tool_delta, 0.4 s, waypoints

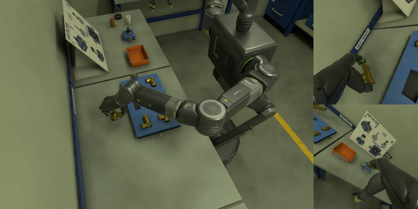R 23 611 1172, 0 100 0, -96 0 -28, 96, tips 15 -12 123, 21 106 124, 4 106 125, -13 107 122, -28 104 102. L -200 775 540, 0 100 0, 97 0 -24, 63, tips 15 -7 125, 24 -84 126, 6 -85 125, -10 -41 57, -22 -42 51. Camera 835, 0 80 60, 100 1 0

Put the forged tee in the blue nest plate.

R500500500500500500500 L517512481500500453485t501477498i499513499m500512498r499500500l500500499
